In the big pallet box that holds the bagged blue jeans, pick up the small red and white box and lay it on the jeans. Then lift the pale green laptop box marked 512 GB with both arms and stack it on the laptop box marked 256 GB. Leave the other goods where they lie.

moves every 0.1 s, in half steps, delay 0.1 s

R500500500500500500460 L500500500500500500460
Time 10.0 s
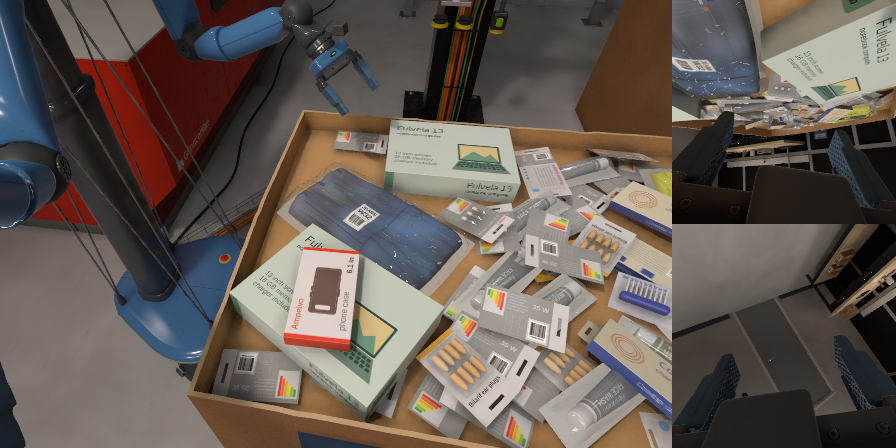C547 R429579261545553428588463528094e383595364 L510626466562566458570477568094e402613517

R506500503503502496460 L501498494504504498460
R515504510511504491460 L502494484509512495460
R531508518520506481500 L504488467517522490500
R546512526529510472500 L506484451526532485500
R561516536542514464500 L508480436533542478460
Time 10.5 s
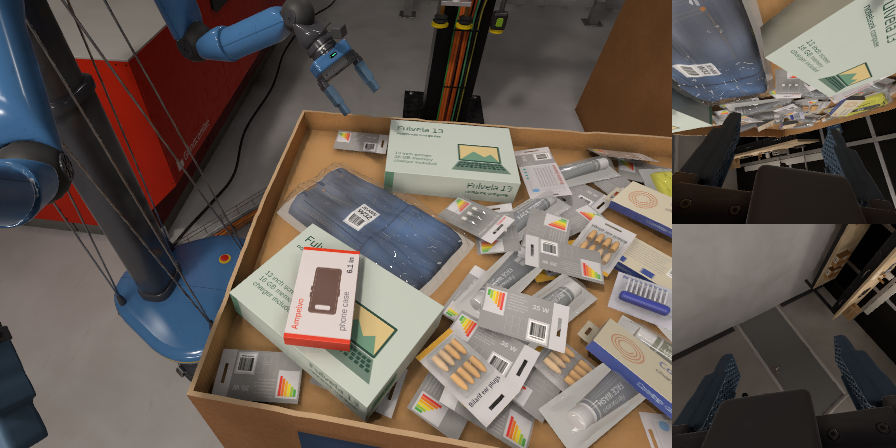C547 R435581265549556434583447517094e385595364 L511624459561567457577463552067e406611514

R572518545551518459500 L508474420541552473460
R575518553557522458460 L503470413545556470460
R576518559559522460460 L498466409544558468462
R575516563562524464460 L494462408544560468500
R571514565564526467461 L488460407544560466500
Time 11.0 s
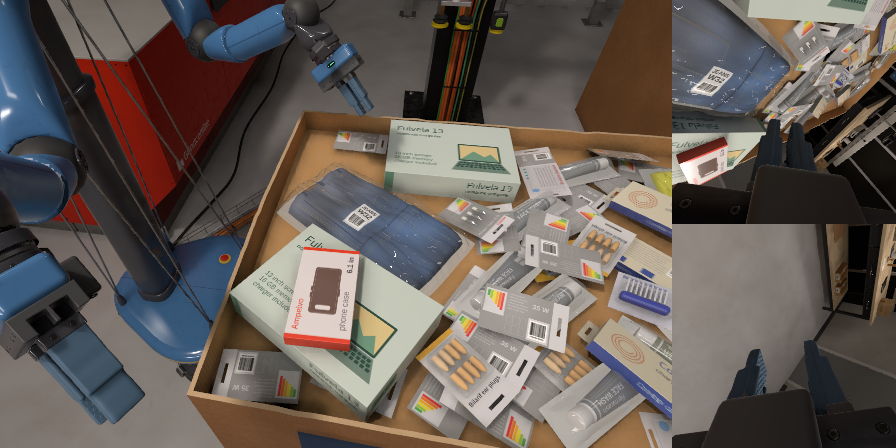C547 R456586280561566456556425465025e391593365 L511616435556569454572432487000e416606502

R567512568565526471500 L484458407542558466500
R564512570565526475500 L480456406542558466500
R560510573566528481500 L476454406542560464500
R558510575569528485500 L470452407542562464500
R554506576567528491500 L464450410540560465500
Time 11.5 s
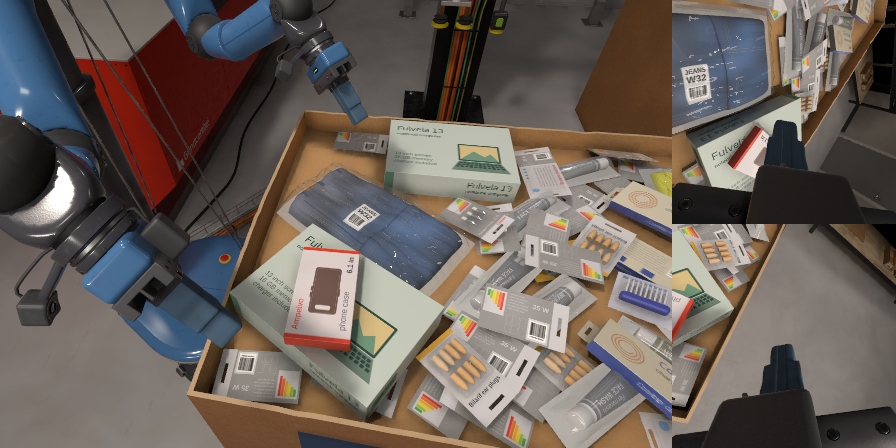C547 R474589300567572482525455414000e398591366 L505604409552570451523433429000e422597487

R548504578566528495500 L460448410538558463500
R542504573560528498500 L459452419534554465500
R535504564553524501500 L463456430531548472500
R525502549541518503500 L469466450523536479500
R516500532529512502500 L478478467514524484500
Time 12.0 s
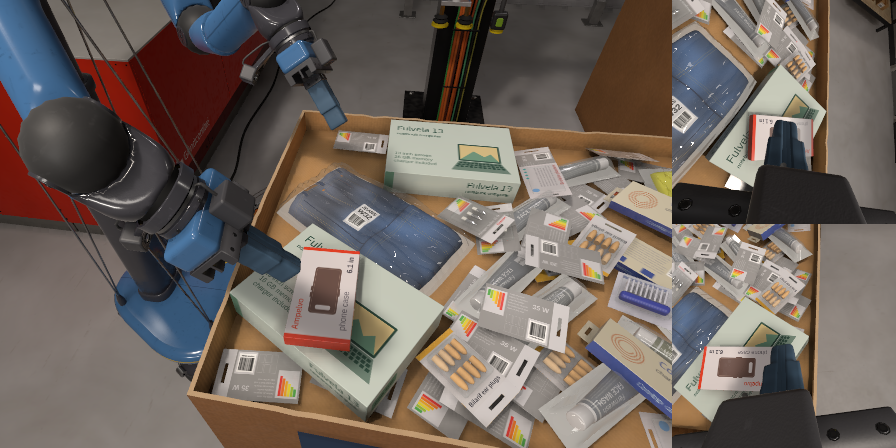C547 R484591318566575505502505400000e404590368 L495592388549571449469459414000e423587473

R511498519516506500500 L488488481507514491500
R503498508
L500498500500500500500
hold
hold
hold
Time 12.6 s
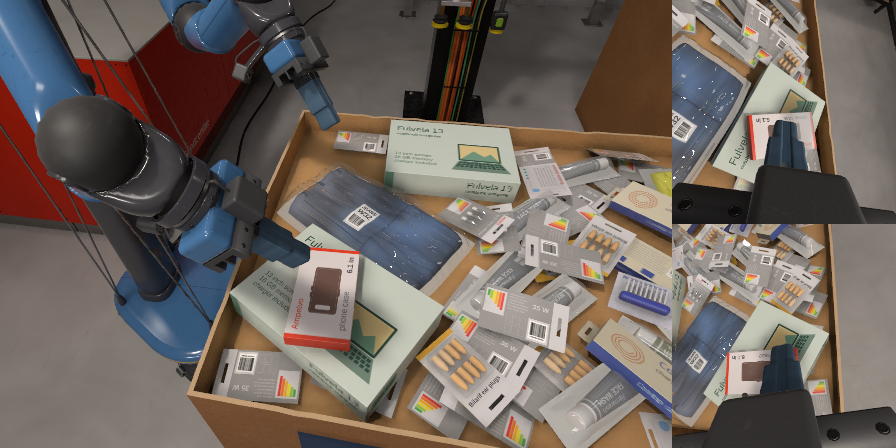C547 R486591320567574508499512401000e405589368 L494590385549570448462464415000e422586472

hold
R500506500e502506500 L500506500e500506500
R500516500e502516500 L500516500e500516500
R500526500e502526500 L500526500e500528500
R500536500e500536500 L500536500e500536500
R500544500e500542500 L500546500e500542500
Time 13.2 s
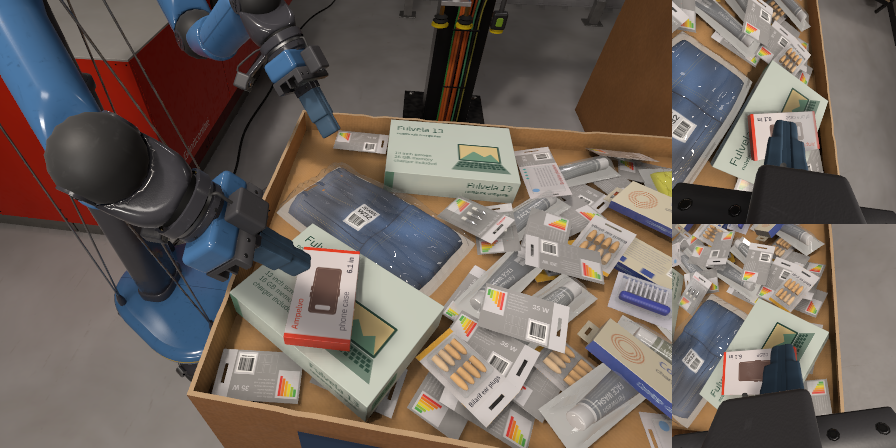C547 R486596320567574508499512401000e405595368 L494596385549570448462464415000e422592472

R500552500e498546502 L500552500e498546502
R500548500e498544502 L500546502e498544502
R498540502e500540500 L500540502e500540500
R498538502e500538500 L498538500e500538500
R498538500e500538500 L498536500e500538498
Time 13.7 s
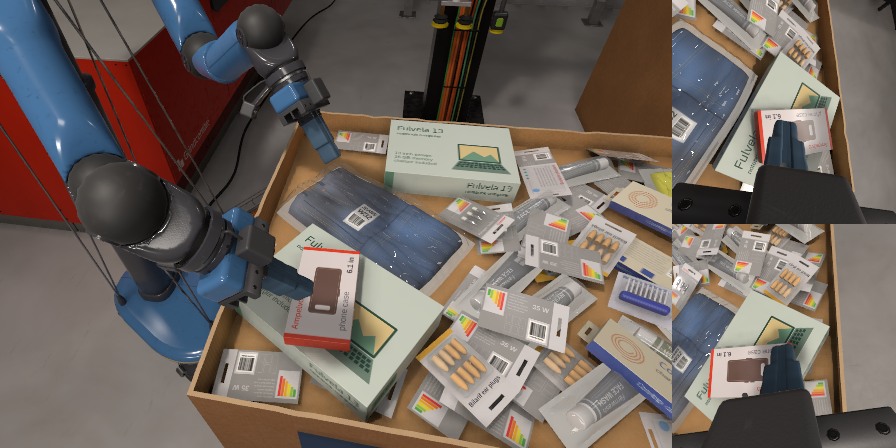C547 R486608320567574508499512401000e404605369 L494608385549570448462464415000e422602472

R500538500e502538500 L500538500e500538500
R500536500e502538498 L500536500e502538500
R500538500e502540500 L500538500e500540500
R498540500e500540500 L500540500e500540500
R498538500e500538500 L500538502e500538500
